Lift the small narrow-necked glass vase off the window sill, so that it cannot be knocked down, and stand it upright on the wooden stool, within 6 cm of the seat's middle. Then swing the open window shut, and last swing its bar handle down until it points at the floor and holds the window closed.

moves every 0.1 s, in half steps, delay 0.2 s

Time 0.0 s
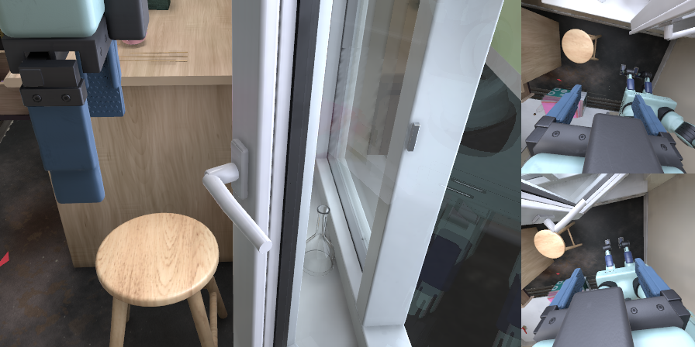C537 R473553329500600500508500400094e427522276 L452544404500600500508500400094e390516377

hold
L505512502501500497500
L515530507502498493497
L530560512502496489500
L546588519504494481494
L556612524504494477500
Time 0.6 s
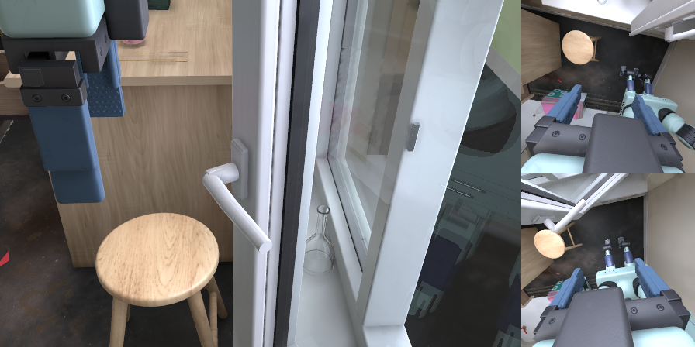C537 R473553329500600500508500400094e427522276 L454546404502600501509500400091e389516377

L564626527505492474500
L566634528505492473500
L567636530506492472495
L569636529506492472500
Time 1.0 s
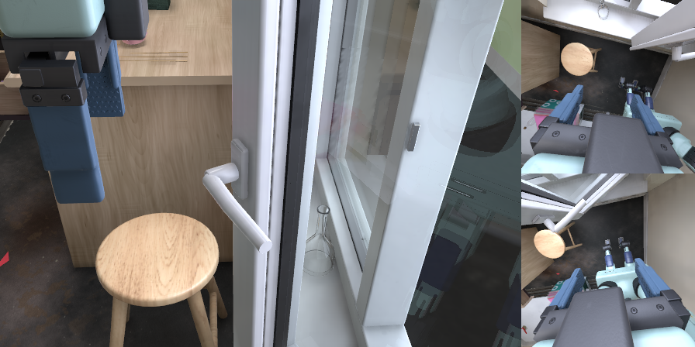C537 R472553329500600500508500400094e427522276 L462562408513599503512501401088e387516376

L569636529506492472500
L569636529506492472500
L570636531506492472495
L568636532506492472500
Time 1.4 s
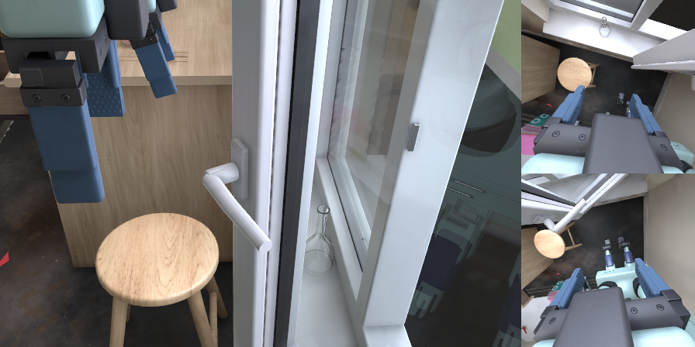C537 R472553329500600500508500400094e427522276 L472583412526596507516502401083e389516378

L568636532506492470500
L567636530506490470500
L567636530506490470494
L569634529508490469500
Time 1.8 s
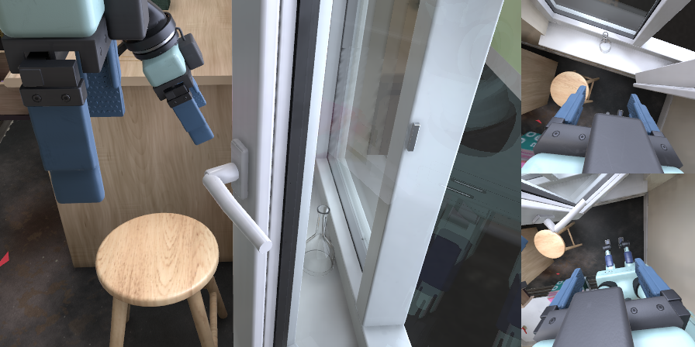C537 R473553329500600500508500400094e427522276 L483604417539591511521503402078e396519382

L570634531509490467496
L570630531509490462500
L572626531510488458500
L570624531507490463500
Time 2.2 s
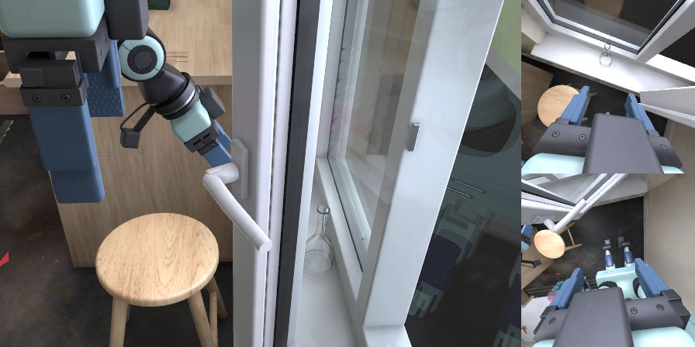C537 R473553329500600500508500400094e427522276 L493624422553583516526502404068e408526389

L571626529506492472500
L572626531504494481500
L573626528503496486503
L566610526502496489500
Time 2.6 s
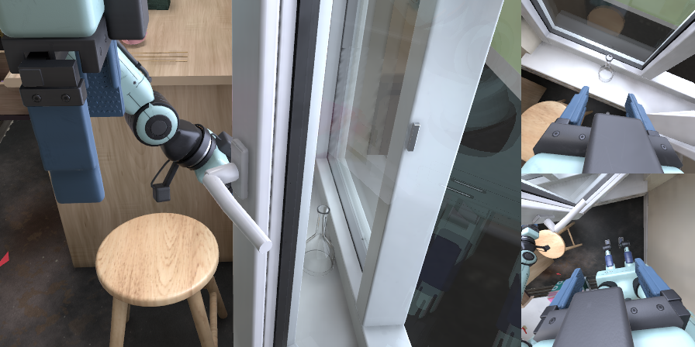C537 R472553329500600500508500400094e427522276 L504643426566572522531501405068e421538397

L557588521503498490495
L540558515
L524532508
L511516502501500497500
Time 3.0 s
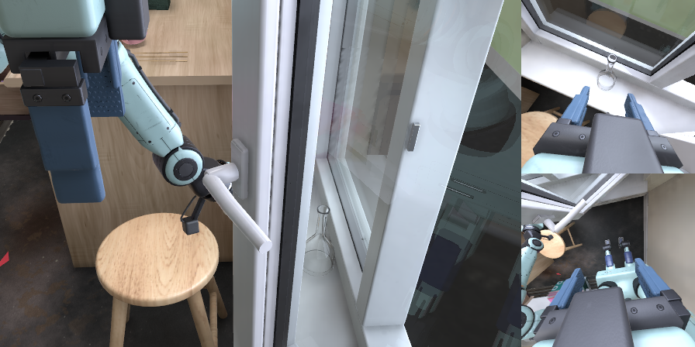C537 R473553329500600500508500400094e427522276 L514659430569568524533500406066e433555403

L504506500
hold
hold
hold
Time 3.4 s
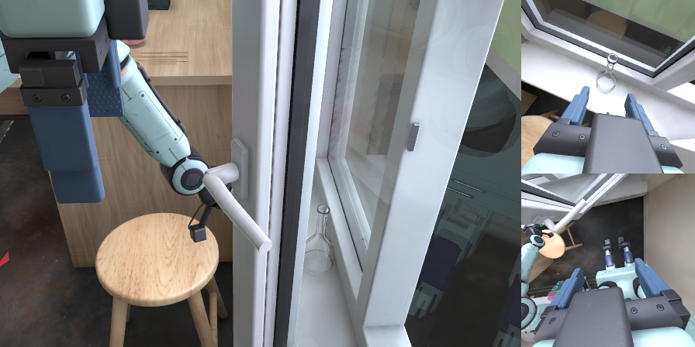C537 R473553329500600500508500400094e427522276 L516662431570567525533500406066e435560404

hold
L518508508500500500496
L540518515500500500490
L567534524
L585544532500500500493
L590546534
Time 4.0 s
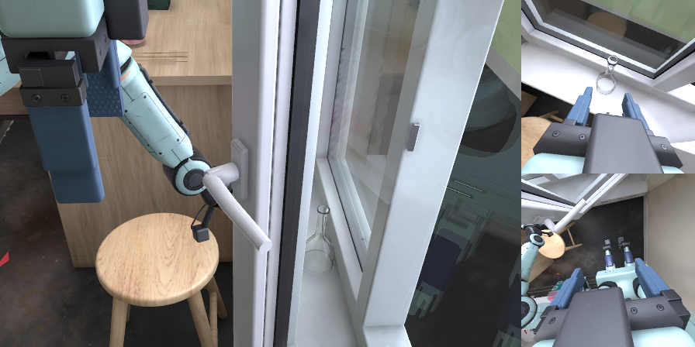C537 R472553329500600500508500400094e427522276 L518663432570567525533500406056e436562404

L586544534500498500493
L573536528
L559526520
L537516514
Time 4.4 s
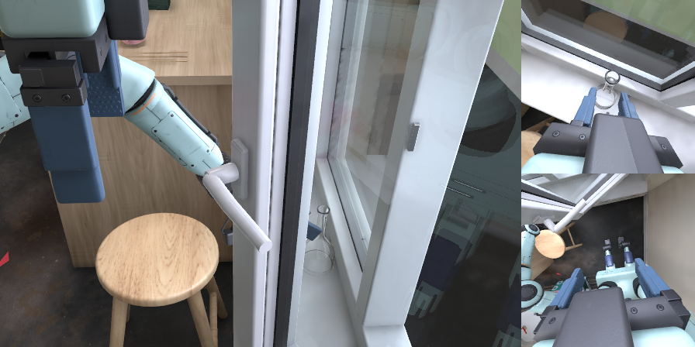C537 R473553329500600500508500400094e427522276 L530669437570567525533500406042e442575404

L520508507
hold
L503502501500500500460
L500500500500500500460
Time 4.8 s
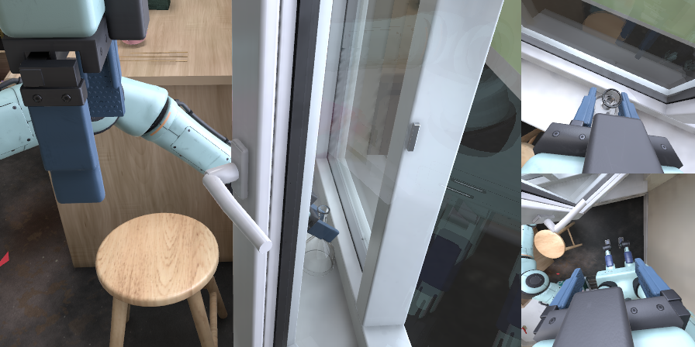C537 R473553329500600500508500400094e427522276 L538673439570567525534500406042e445584403

L500500500500500500460
L500500500500500500479
hold
hold
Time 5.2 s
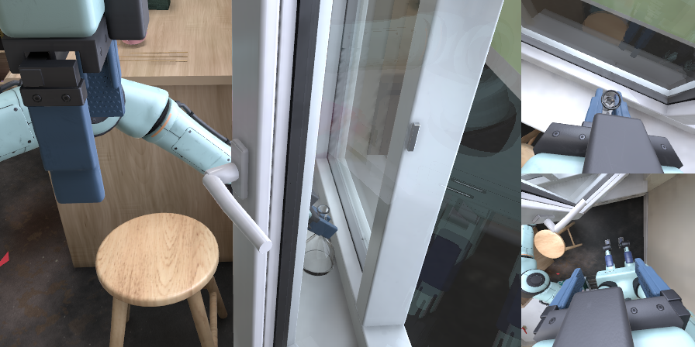C537 R473553329500600500508500400094e427522276 L538673439570567525534500406021e445584403

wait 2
L496480501
L489460504
L471440513
L449436524500498500500
L417450536500494500500
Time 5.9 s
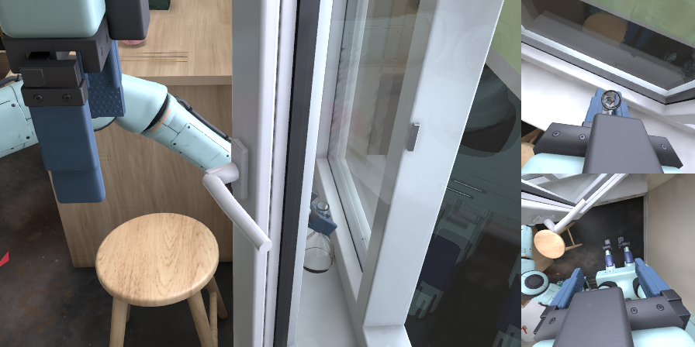C537 R473553329500600500508500400094e427522276 L537670440570567525534500406021e444583403

L394468547500490500500
L372488557500486500500
L363498561500484500500
L359504562500484500500
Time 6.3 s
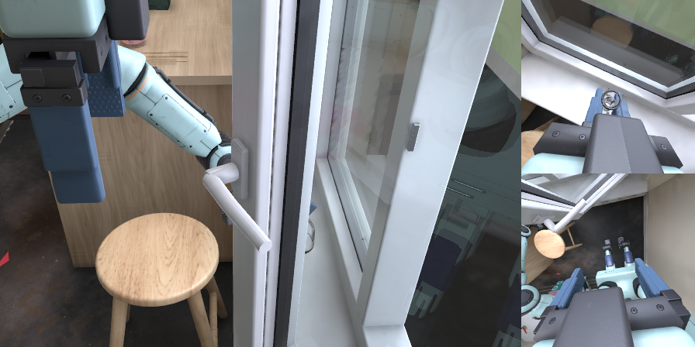C537 R473553329500600500508500400094e427522276 L525663445569567527537500407021e438571407

L359508562500482500500
L357514563500482500500
L359518562500480500500
L357526563500480500500
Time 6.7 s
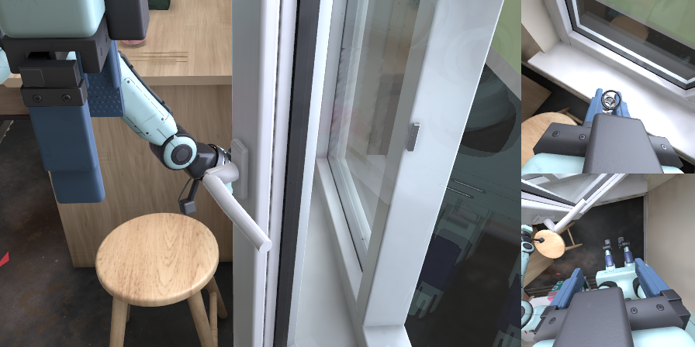C537 R473553329500600500508500400094e427522276 L504663454566567533545500411021e427564413

L359530562500478500500
L360540560500478500500
L362548559500478500500
L368560557
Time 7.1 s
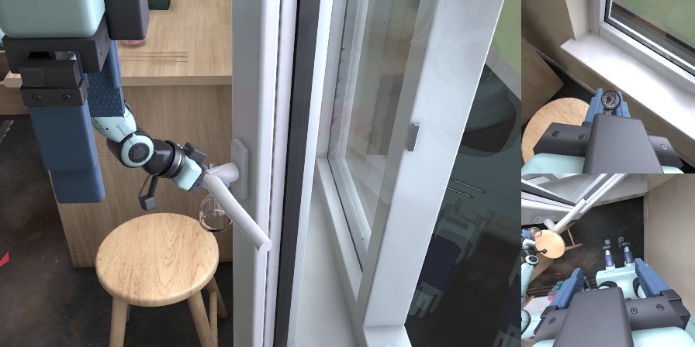C537 R473553329500600500508500400094e427522276 L483667464562567540554500416021e417562418

L375574554
L386588550
L401604542
L420616532
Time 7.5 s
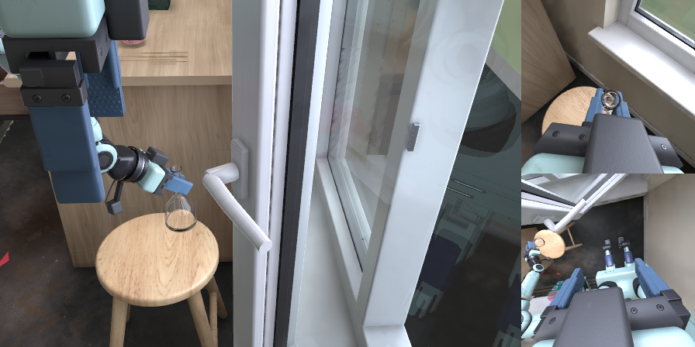C537 R473553329500600500508500400094e427522276 L463676473559567545561500421021e409567424

L438622523
L461610515
L478588509
L490556502
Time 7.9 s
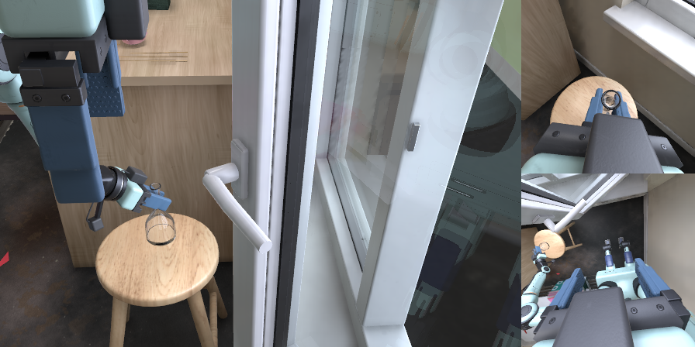C537 R473553329500600500508500400094e427522276 L451694478559567545561500421021e401582430

hold
hold
hold
L500500500
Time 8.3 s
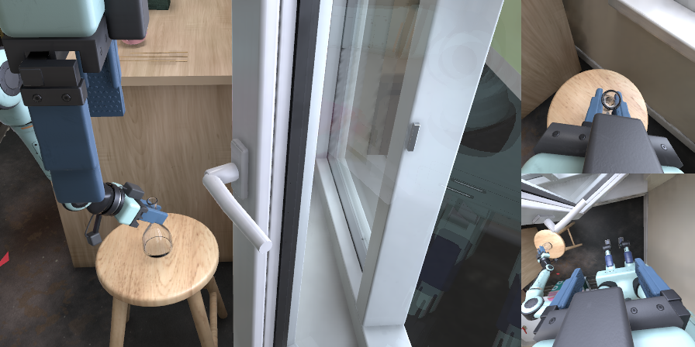C537 R473553329500600500508500400094e427522276 L449703479559567545561500421021e400593431

hold
L500500500
L500504500
L500508500
L500512500
L500512500
L500512500
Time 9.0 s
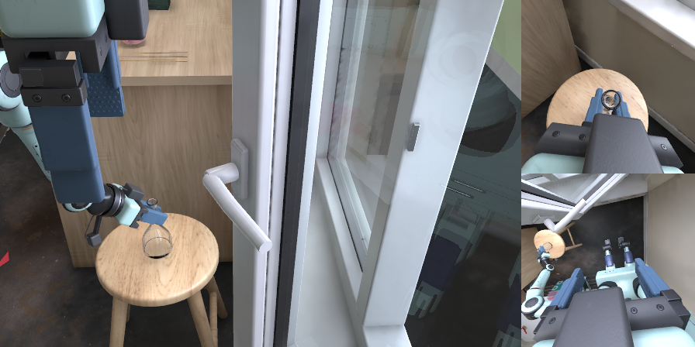C537 R473553329500600500508500400094e427522276 L449703478559567545561500421021e400594431

L500514500
L500514500
L500514500
L499500498
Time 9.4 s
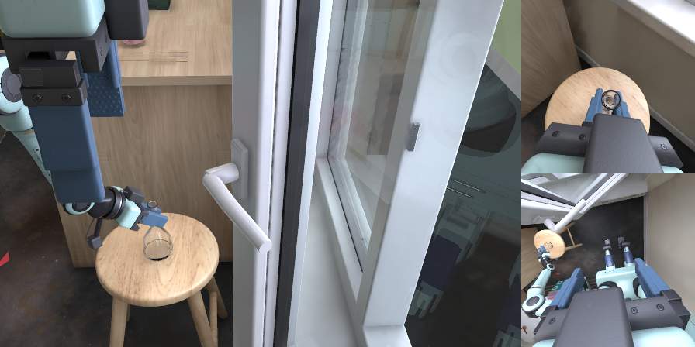C537 R473553329500600500508500400094e427522276 L449705479559567545561500421021e400596431

hold
hold
hold
hold
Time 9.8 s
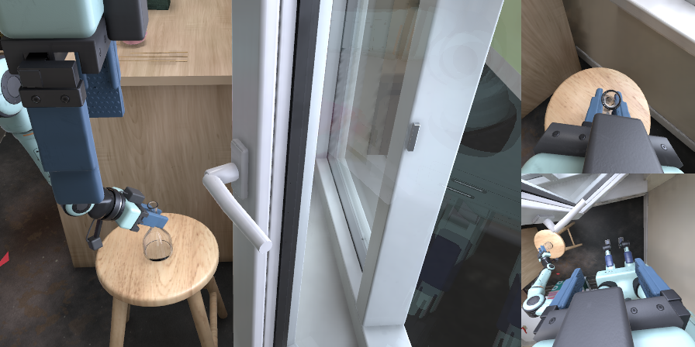C537 R472553329500600500508500400094e427522276 L449706479559566546561500421021e400596431

hold
L500500500500500500533
hold
hold
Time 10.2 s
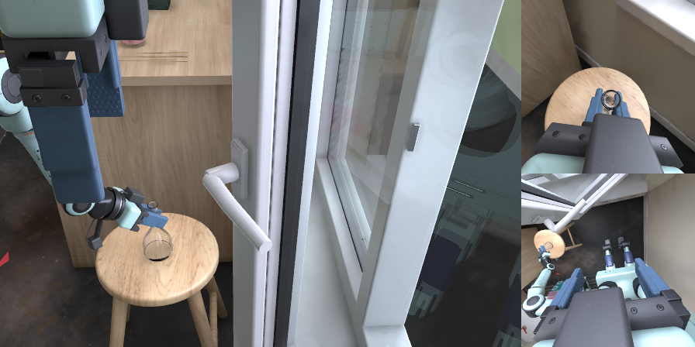C537 R473553329500600500508500400094e427522276 L449706479559567546561500421021e400596431

hold
L497492499498500501504
L491470493
L482438486498500501505
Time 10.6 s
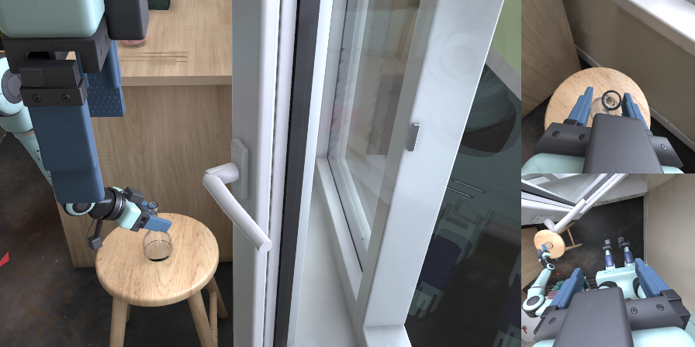C537 R473553329500600500508500400094e427522276 L449706479559567546561500421058e400596431

L473404480497500503500
L468380478494500507500
L470366477489500515500
L472368478484500519503
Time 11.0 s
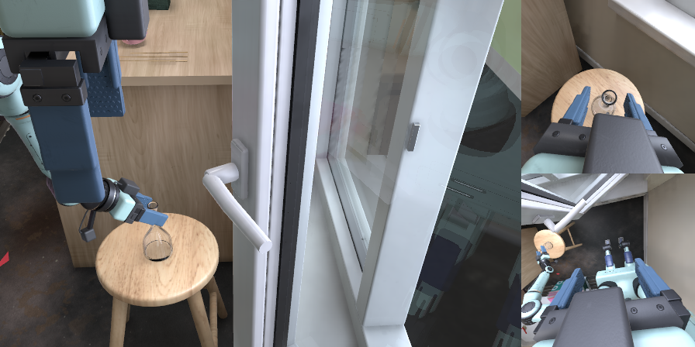C537 R473553329500600500508500400094e427522276 L446696477558568545561500421063e399588431

L478382483484500521500
L482406486486500518500
L488440492
hold
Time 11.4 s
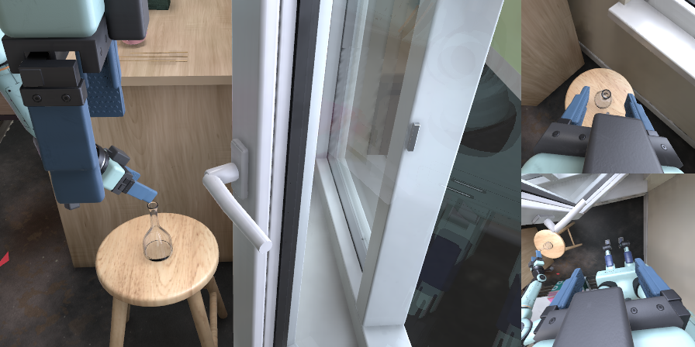C537 R473553329500600500508500400094e427522276 L442677474552576540561500421066e398565426

hold
hold
hold
R503508503507506497497
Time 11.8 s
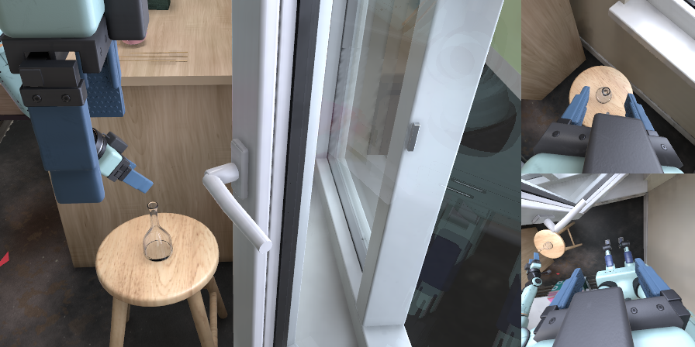C537 R473553329500600500508500400094e427522276 L441672473549579538561500421066e396558423

R509518507518512495490
R518530513532522490493
R525540516544530485496
R529548519552536485500
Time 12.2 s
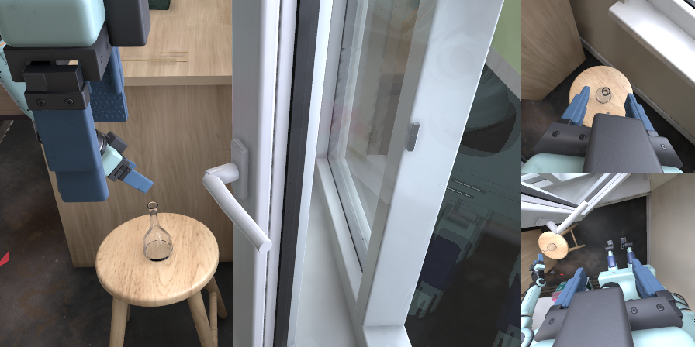C537 R473555330501600504505504400084e426521275 L441672473549579537561500421066e396557423

R531552520557538482492
R532552522559540482500
R534552521561540481494
R536552521561540481500
